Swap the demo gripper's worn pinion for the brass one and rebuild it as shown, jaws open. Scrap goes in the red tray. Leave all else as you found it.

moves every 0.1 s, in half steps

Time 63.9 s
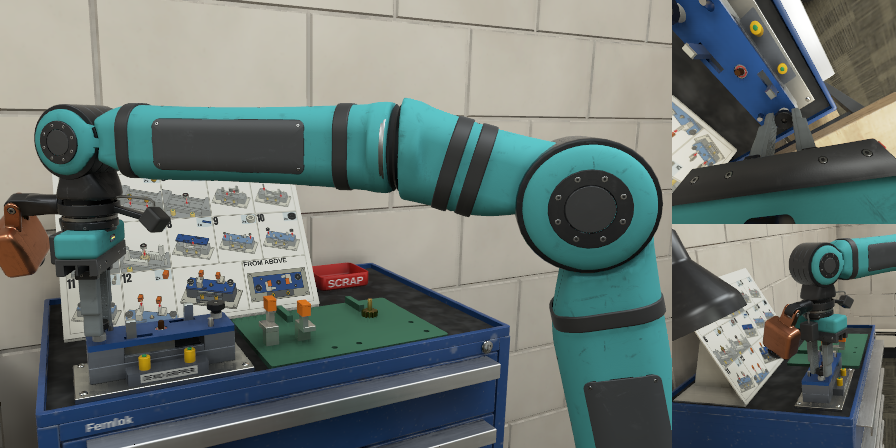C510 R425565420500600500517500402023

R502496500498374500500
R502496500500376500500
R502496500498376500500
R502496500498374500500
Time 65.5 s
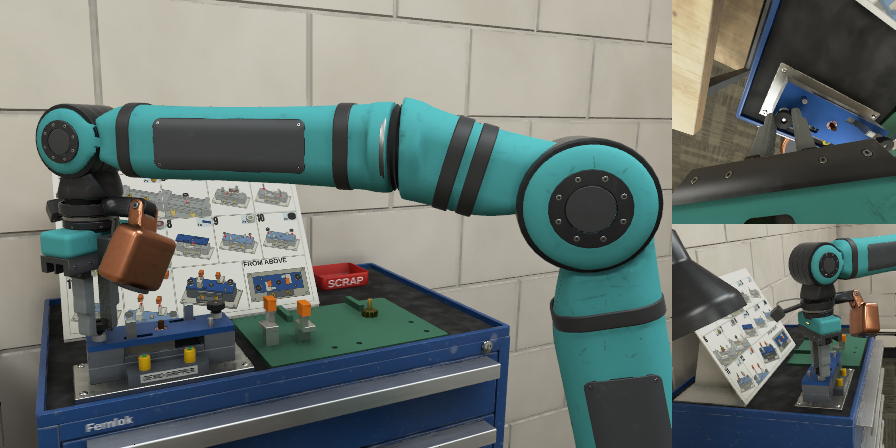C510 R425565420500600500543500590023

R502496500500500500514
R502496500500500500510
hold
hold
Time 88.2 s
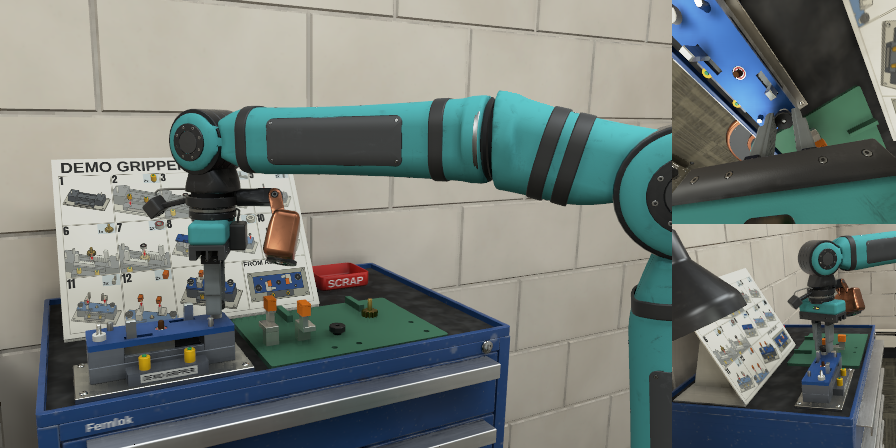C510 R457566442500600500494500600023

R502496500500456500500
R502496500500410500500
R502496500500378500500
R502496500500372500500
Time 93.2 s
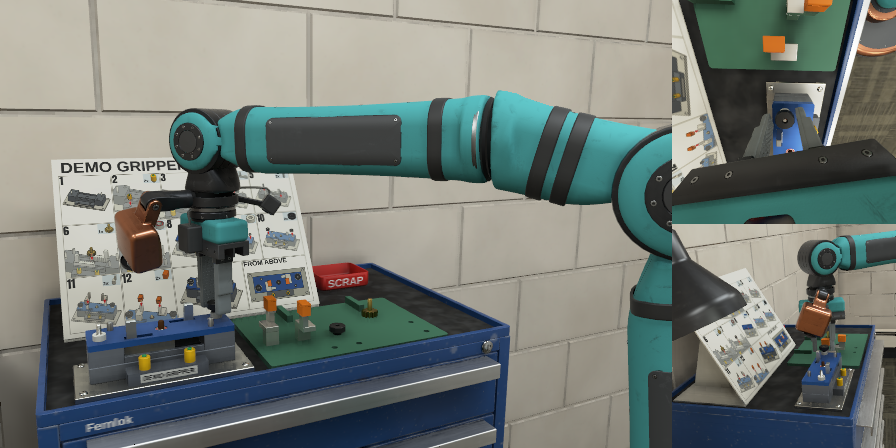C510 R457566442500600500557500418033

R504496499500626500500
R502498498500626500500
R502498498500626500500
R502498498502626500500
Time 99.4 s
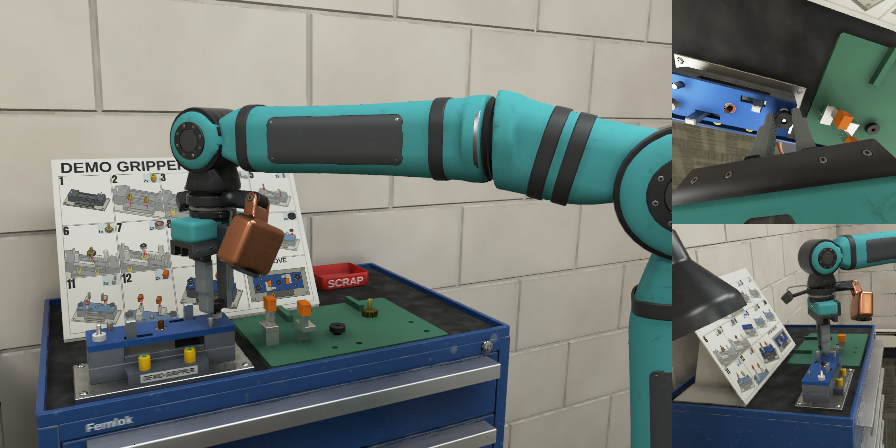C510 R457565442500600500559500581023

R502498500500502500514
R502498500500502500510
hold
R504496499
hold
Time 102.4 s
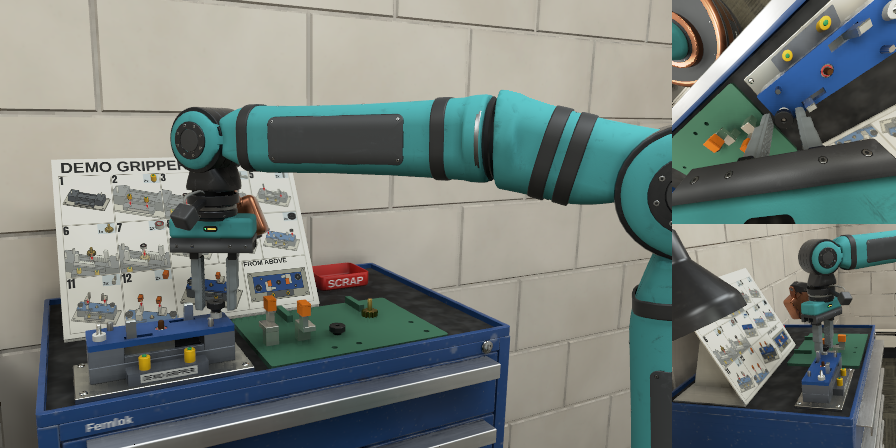C510 R457565442500600500400500508033

R502498500500626500500
R502498498500624500500
R502498498500624500500
R502498500500624500500
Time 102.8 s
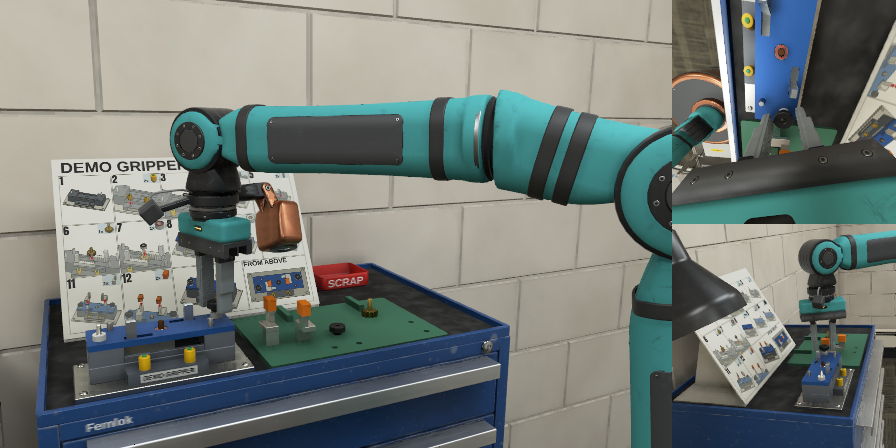C510 R457566442500600500435500576033

R504496501500618500500
R504496501498582500500
R502498498498540500500
R502498500
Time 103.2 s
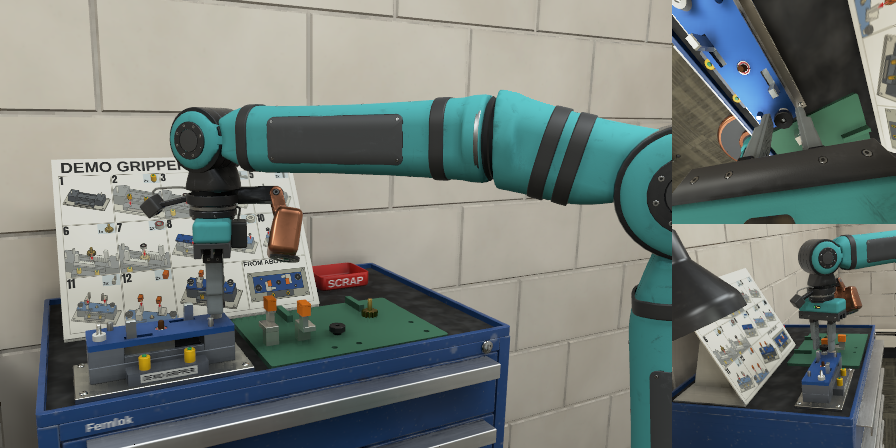C510 R457565442500600500485500599033

R502498500500502500500
hold
hold
R502496498500498500467
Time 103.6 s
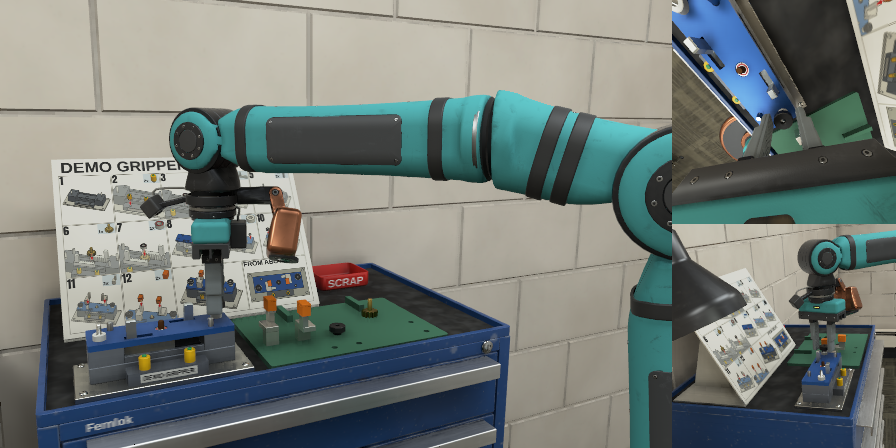C510 R457566442500600500486500599033

hold
hold
hold
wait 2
R504496501500458500500
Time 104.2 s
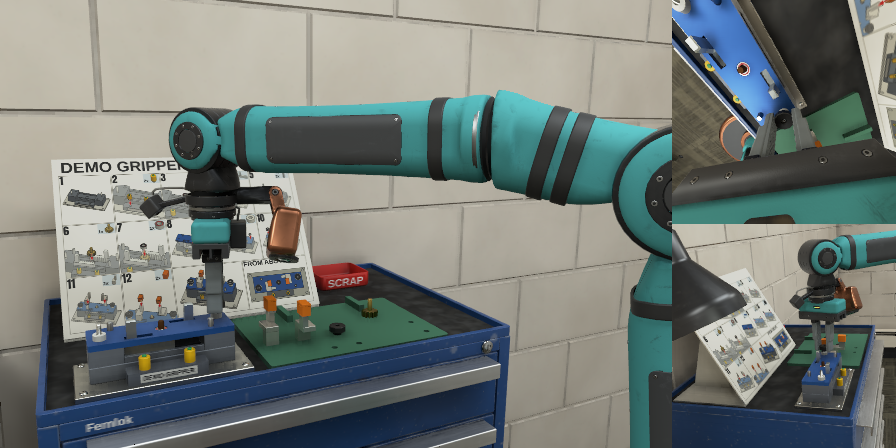C510 R457565442500600500484500599023

R504496501500414500500
R504496501500382500500
R504496501500376500500
R502496500500374500500
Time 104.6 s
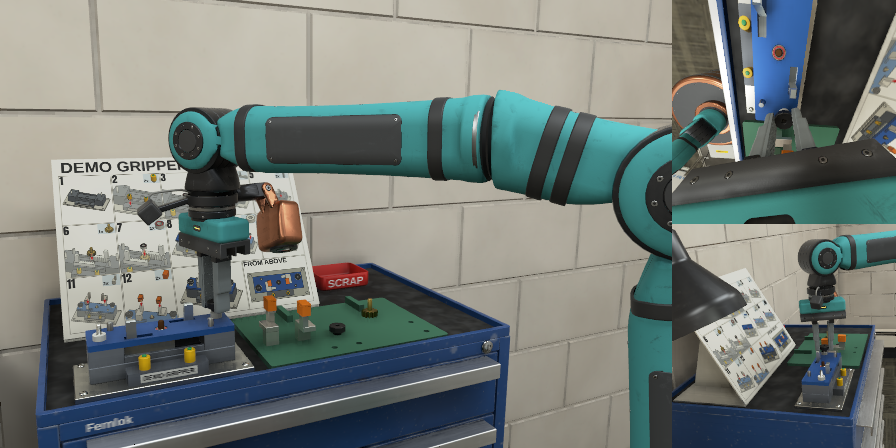C510 R457565442500600500424500565023

R502496500500374500500
R502496500500374502500
R502496500500374502500
R502496502500374500500
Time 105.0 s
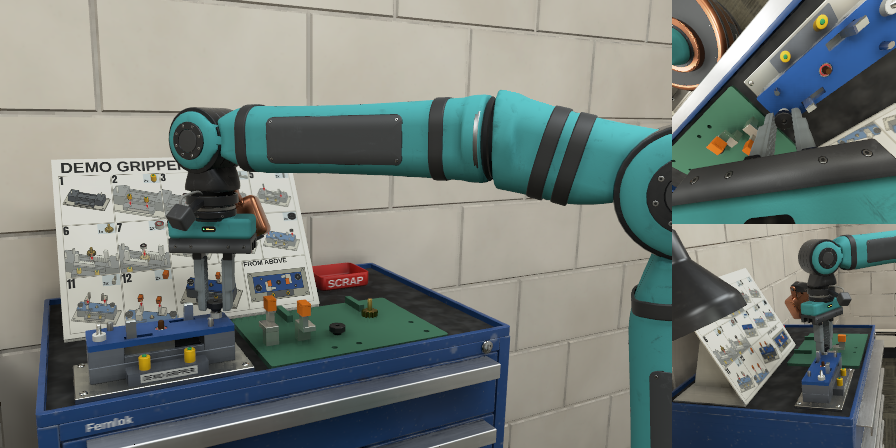C510 R457565442500600500400500493023

R502496502500374500500
R502496502500374500500
R502496502500376500500
R502496502500376500500
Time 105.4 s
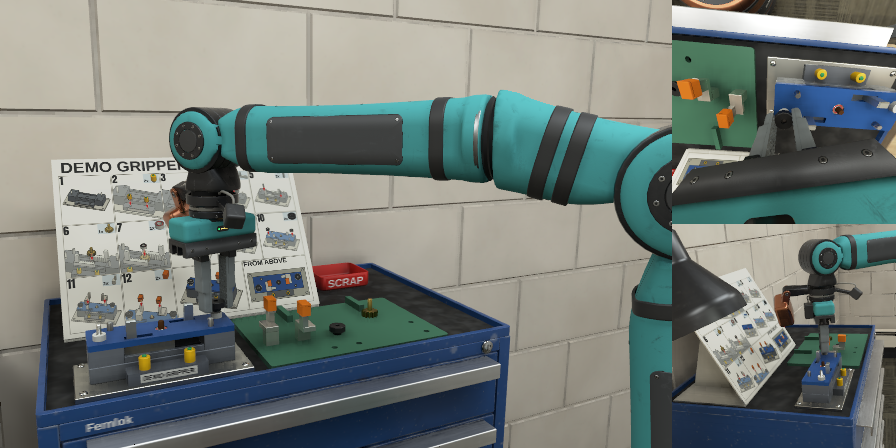C510 R457565442500600500435500424023

R502496500500374500500
R502496500500374500500
R502496500500374500500
R502496500500374500500
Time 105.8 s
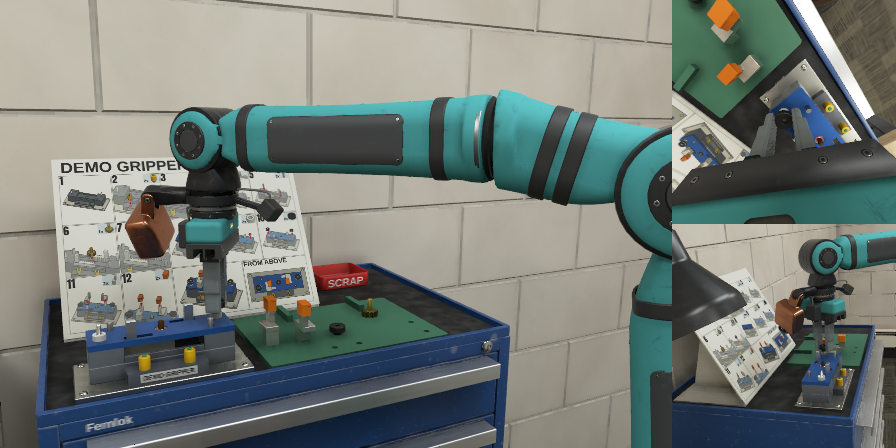C510 R457565442500600500507500400023

R502496500500374500500
R502496500500374500500
R502496500500374500500
R502496500500376500500
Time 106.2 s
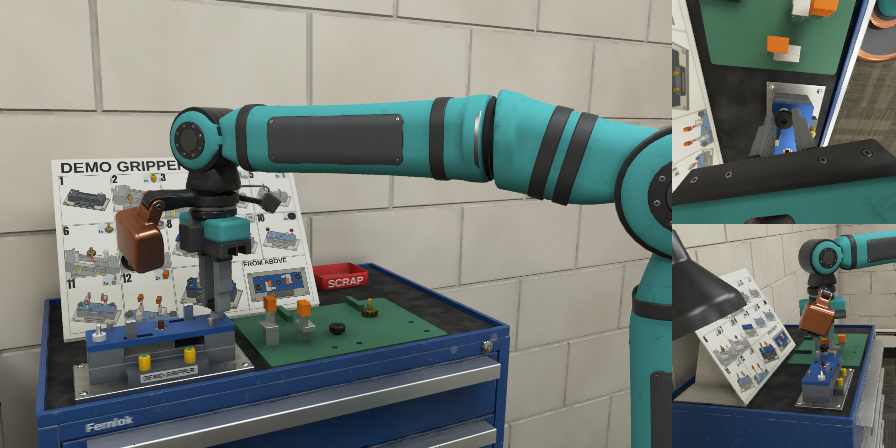C510 R457565442500600500576500435023

R502496500500376500500
R502496500500374500500
R502496500500374500500
R502496500500374500500
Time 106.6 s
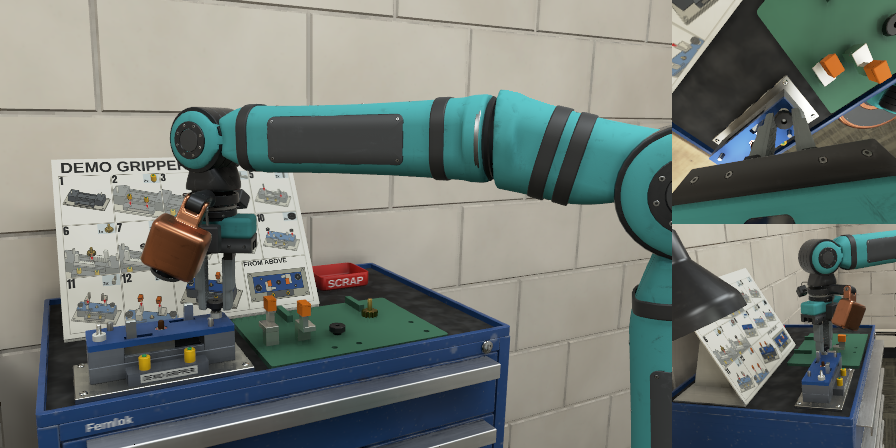C510 R457565442500600500600500508023

R502496500500376500500
R502496500500376500500
R502496500500382500500
R502496500500418500500
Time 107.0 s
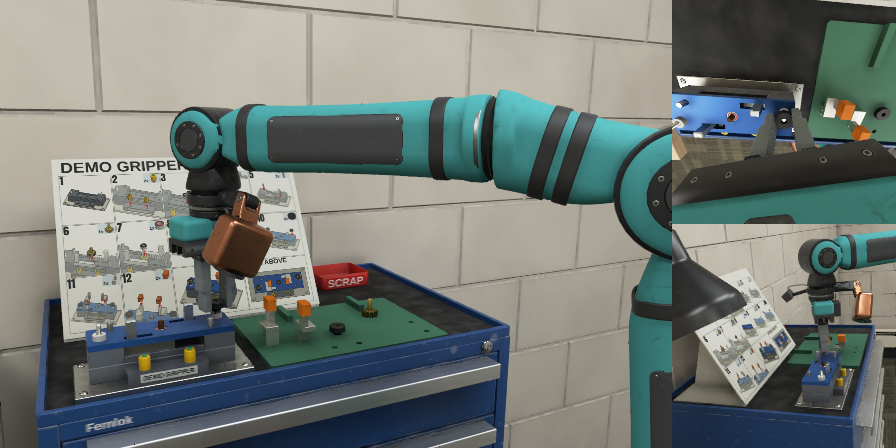C510 R457565442500600500568500574023

R502496500500458500500
hold
hold
hold
R502498500500502500514
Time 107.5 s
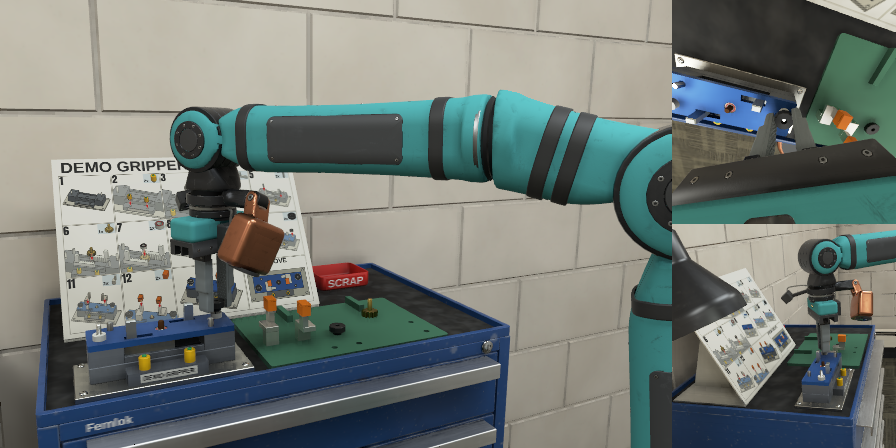C510 R457565442500600500559500581023

R502498500500502500510
hold
R504496499
R504496499
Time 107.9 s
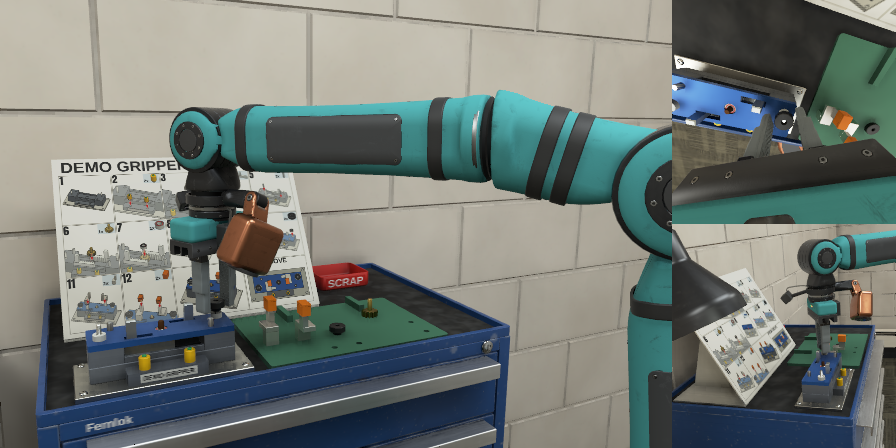C510 R457565442500600500560500580033

hold
hold
R502498500500544500500
R502498498500588500500
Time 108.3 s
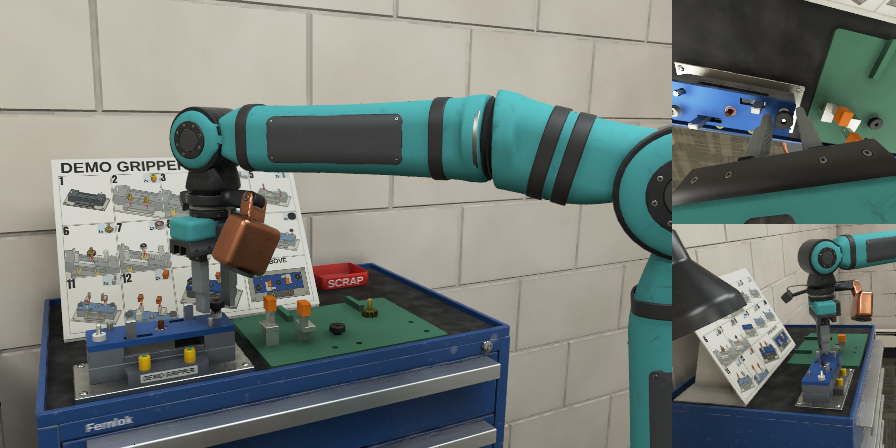C510 R457565442500600500570500571033

R502498498500618500500
R504496499500624500500
R504496501500626500500
R504496501500626500500
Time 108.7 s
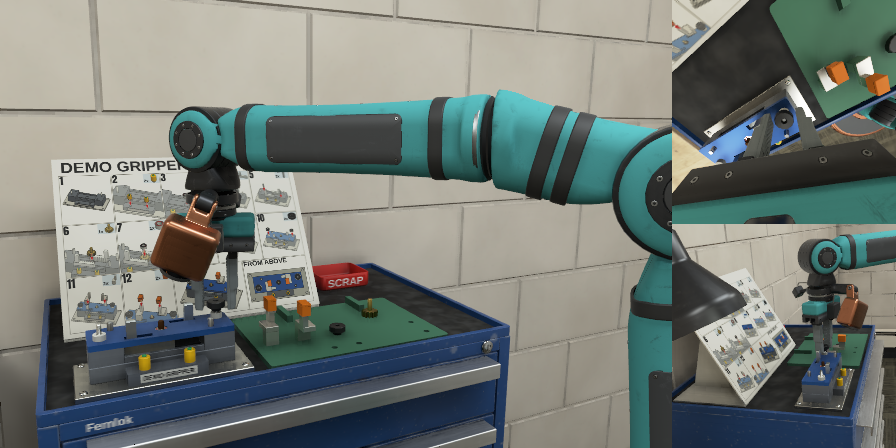C510 R457565442500600500600500501033

R502498500500626500500
R502498498500624500500
R502498498502624500500
R504496499502624500500
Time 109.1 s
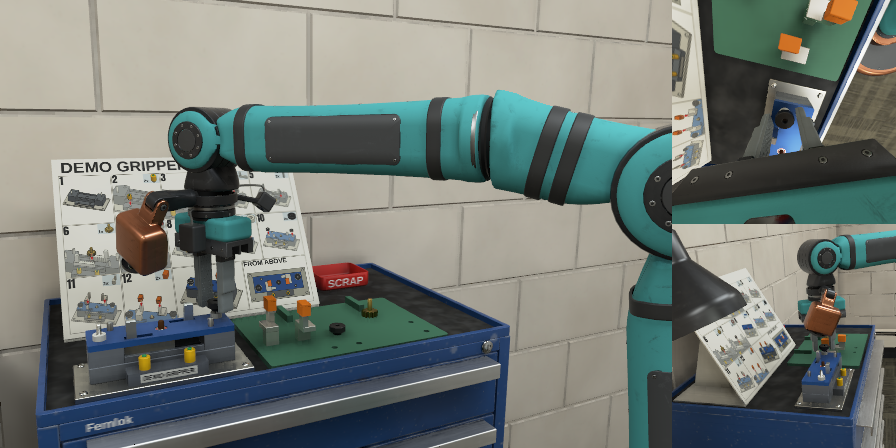C510 R457565442501600500572499431033

R504496501502626502500
R504496501500626502500
R502498500500626502500
R502498498500626500500
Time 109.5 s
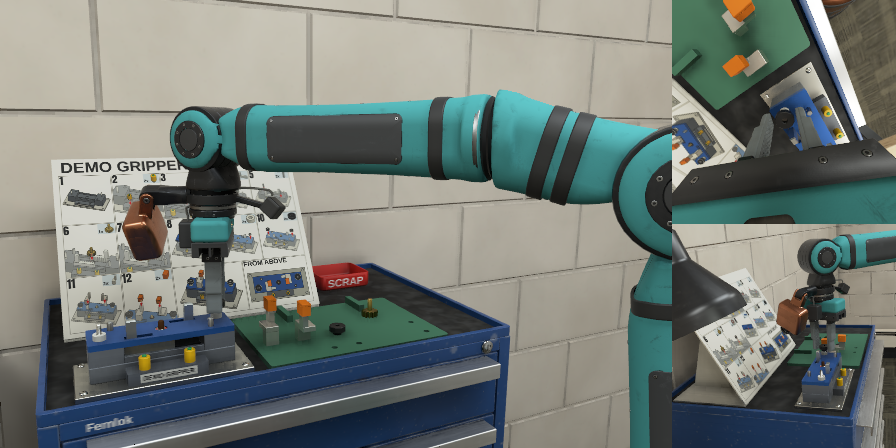C510 R457565442500600500501500400033

R502498498500626500500
R502498498502624500500
R502498500502624500500
R502498498500624500500
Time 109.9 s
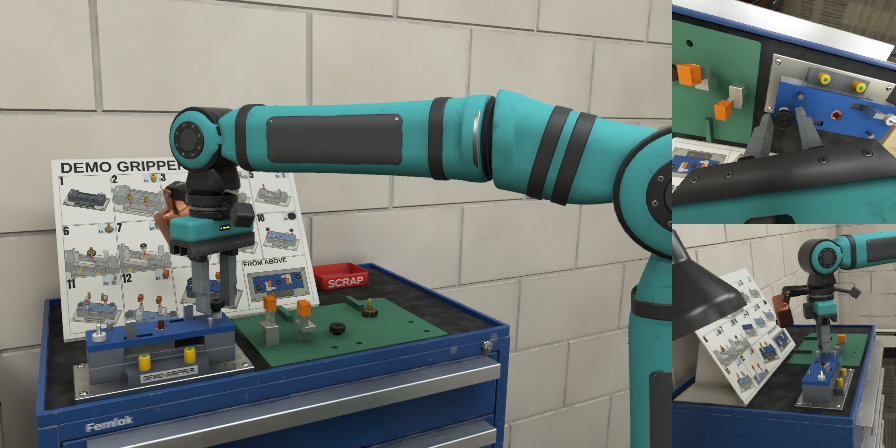C510 R457565442500600500431500428033

R502496498500626500500
R504496499500626500500
R504496501500626500500
R502498500500624500500
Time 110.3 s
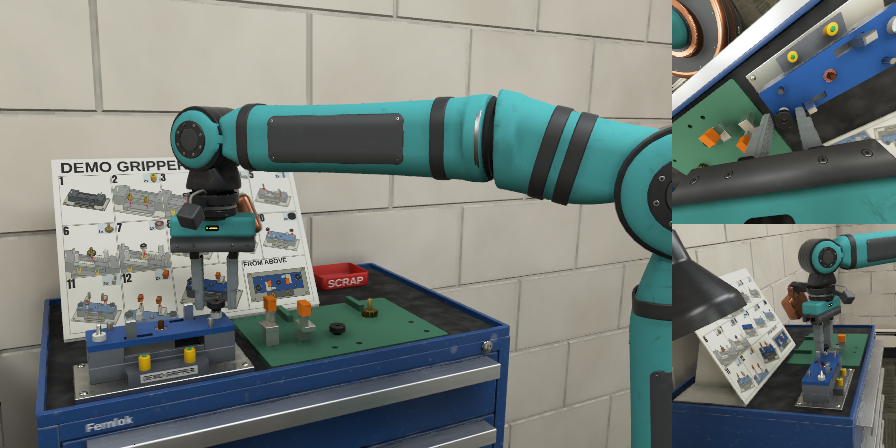C510 R457565442500600500400500499033

R502498500500624500500
R502498498500624498500
R502498498500626498500
R502498500500626500500
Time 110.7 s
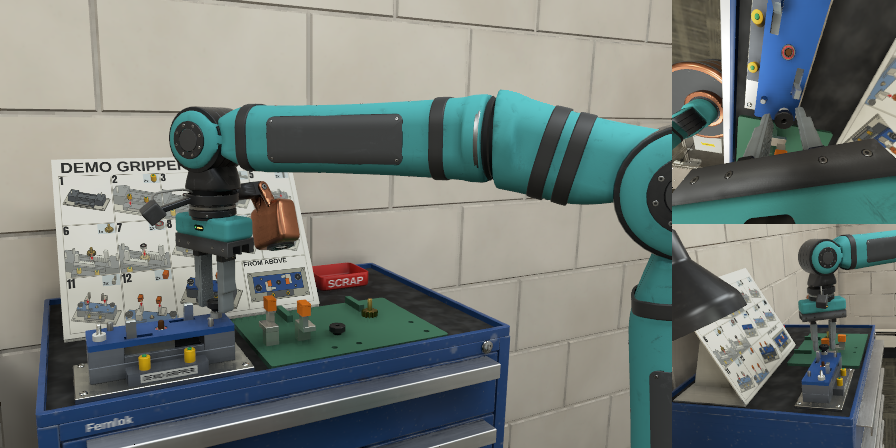C510 R457565442500600500428500570033

R502498500500626500500
R504496501500618500500
R504496499500582500500
hold
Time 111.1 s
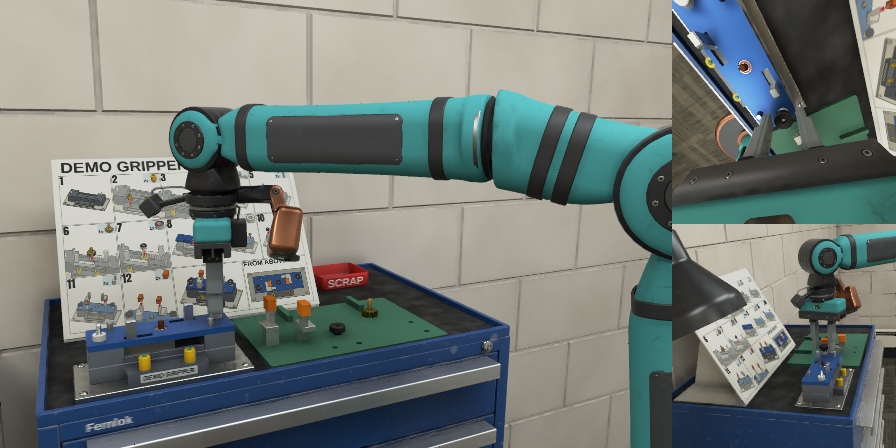C510 R457565442500600500484500599033

hold
R502498500
hold
hold
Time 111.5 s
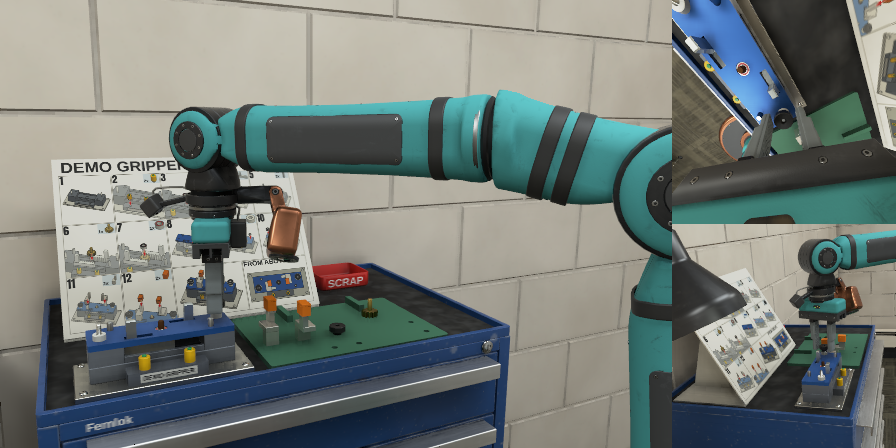C510 R457565442500600500485500599033

hold
R502496498500500500467
hold
hold
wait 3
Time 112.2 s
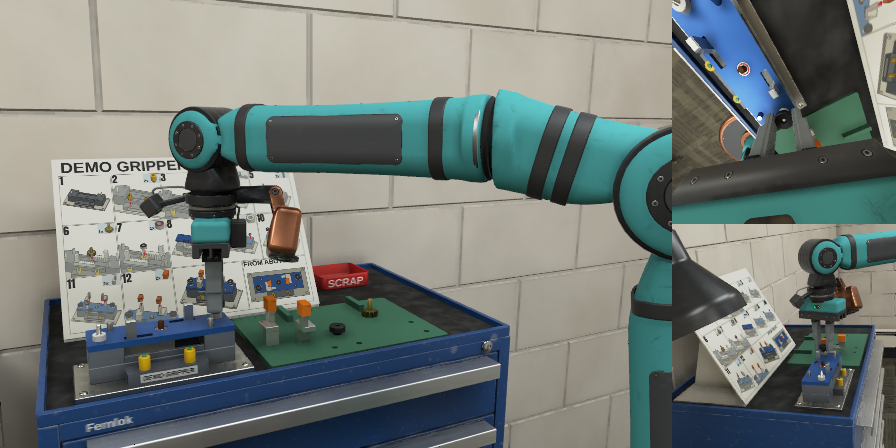C510 R457565442500600500485500599023

R504498501500456500500
R504498501500414500500
R504498501500382500500
R502498500500376500500
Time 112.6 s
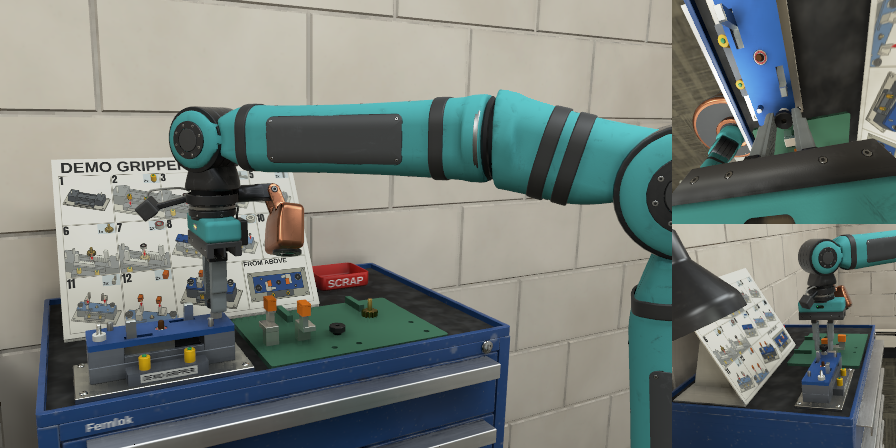C510 R457565442500600500446500584023

R502498500500374500500
R502498500500376500500
R502498500500376500500
R502498500500374500500
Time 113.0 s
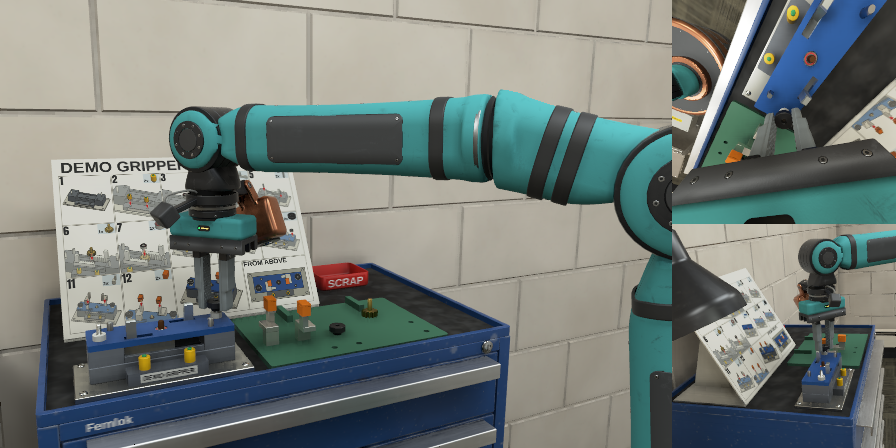C510 R457565442500600500402500522023

R502498500500374500500
R502498500500374500500
R502498500500376500500
R502498502500374500500
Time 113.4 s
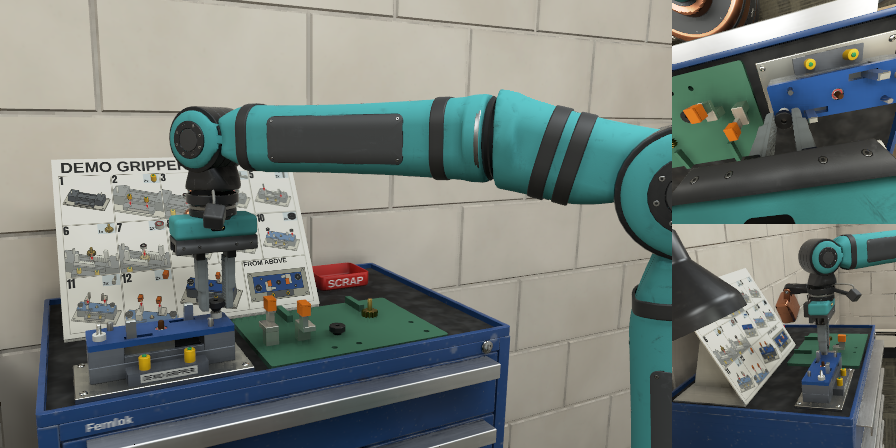C510 R457565442500600500416500446023

R502498502500374500500
R502498500500374500500
R502498500500376500500
R502498500500376500500
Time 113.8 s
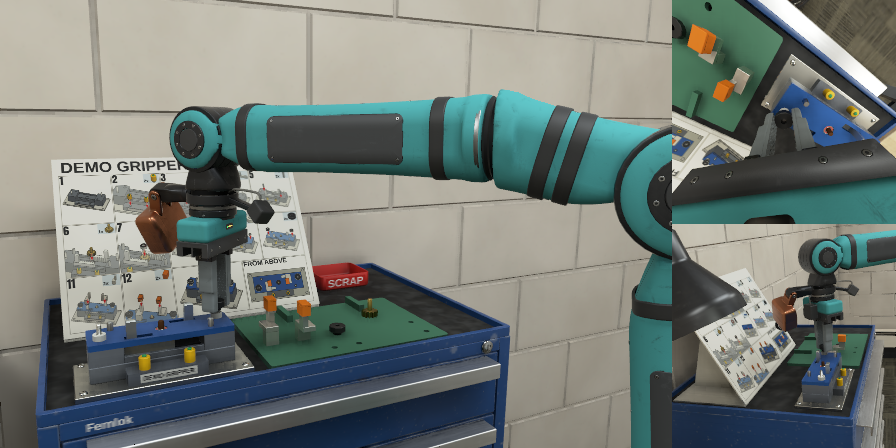C510 R457565442500600500478500402023

R502498500500374500500
R502498500500374500500
R502498500500374500500
R502498500500376500500
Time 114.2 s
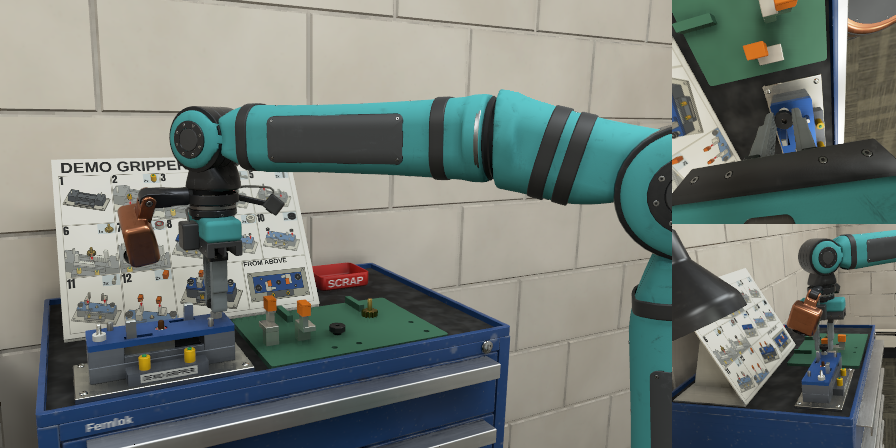C510 R457565442500600500554500416023

R502498500500374500500
R502498500500374500500
R502498500500374500500
R502498500500376500500
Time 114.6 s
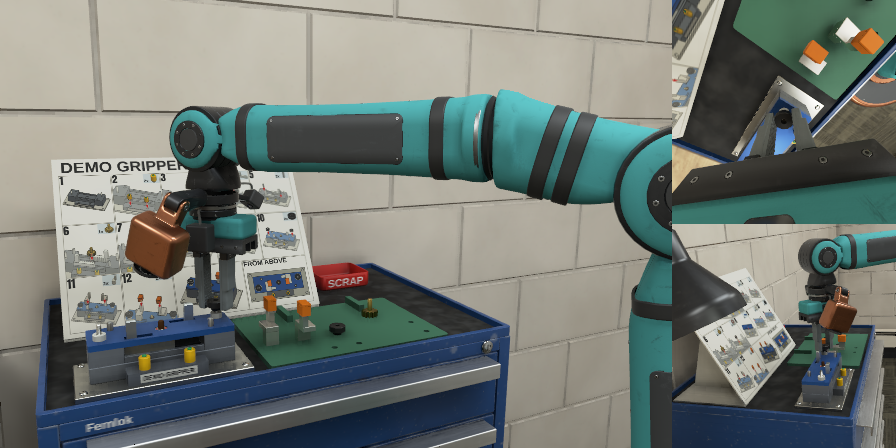C510 R457565442500600500598500479023

R502498500500376500500
R502498500500376500500
R502498500500374500500
R502498500500382500500
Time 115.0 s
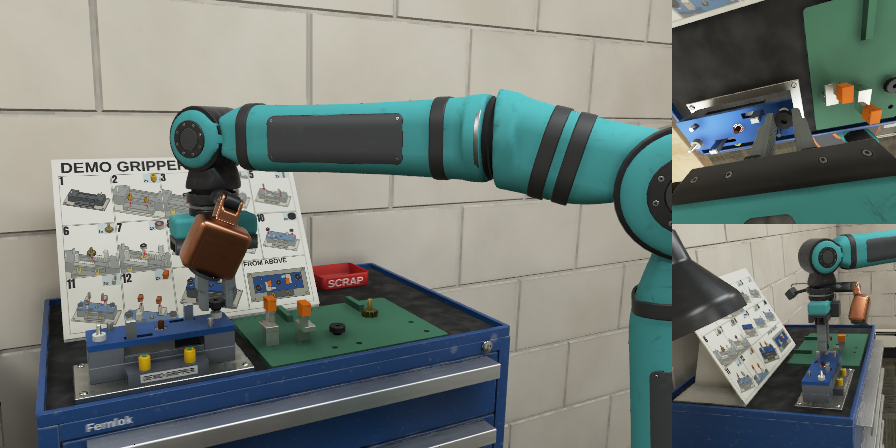C510 R457565442500600500585500553023

R502498500500418500500
R502498500500460500500
hold
hold
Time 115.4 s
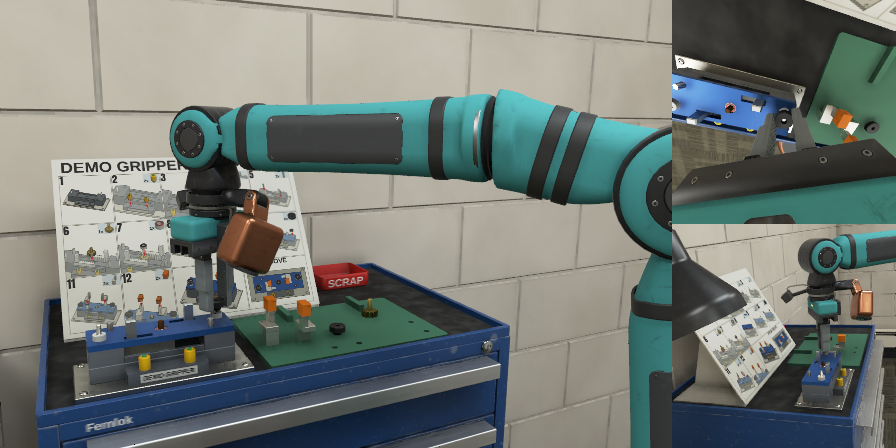C510 R457565442500600500560500580023

hold
R502498500500500500515
R502498500500500500510
hold
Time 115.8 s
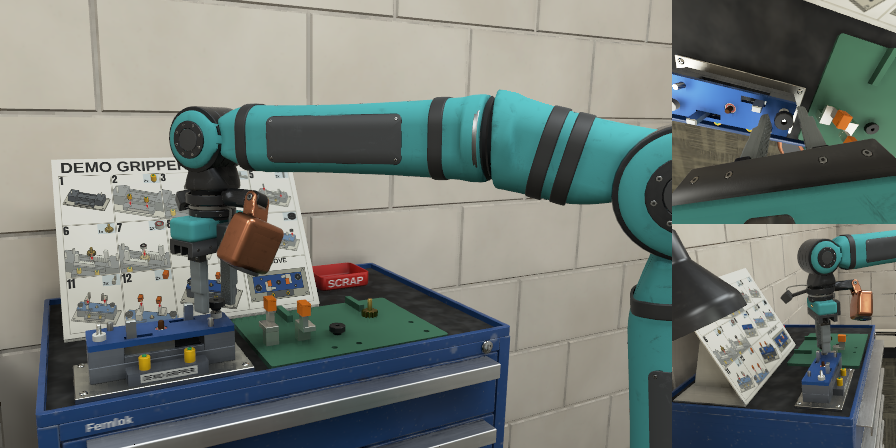C510 R457565442500600500559500580038

R504496499
hold
hold
R502498498500500500505
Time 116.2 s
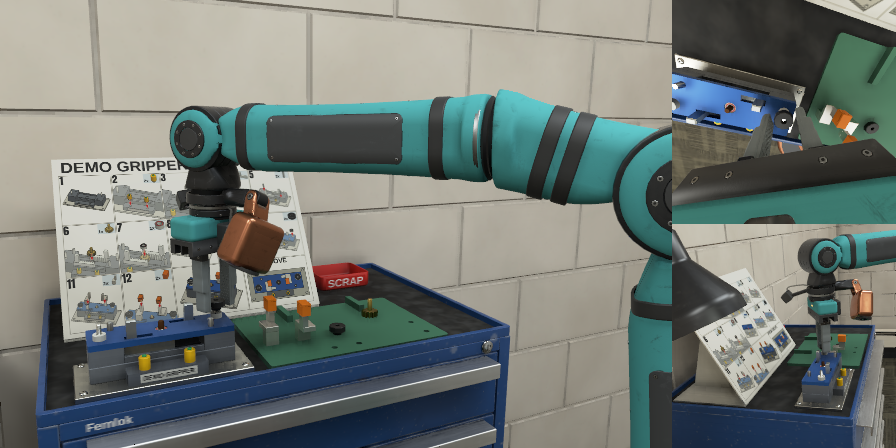C510 R457565442500600500560500580033

hold
hold
hold
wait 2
R504496501500544500500
